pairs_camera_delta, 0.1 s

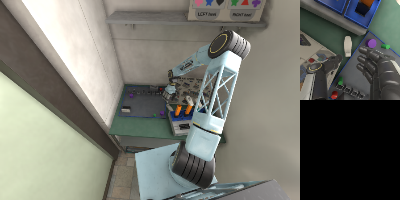R 200 -2 1078, -1 79 62, -87 29 -39, 44, tips 0 -34 176, 30 33 178, 0 33 178, -30 33 178. Base. Camera 952, 0 -64 -77

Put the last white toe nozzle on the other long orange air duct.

position x=-6 y=+14 z=+39 rotation rx=-0.4 ry=-0.9 rz=-1.9 grip=-1 thumb thumb_x=+0 thumb_y=+0 thumb_z=+0 index index_x=+0 index_y=+0 index_z=+1 middle middle_x=+0 middle_y=+0 middle_z=+0 ring ring_x=+0 ring_y=+0 ring_z=+0 | base forward=+0 left=+0 turn_left=+0.0
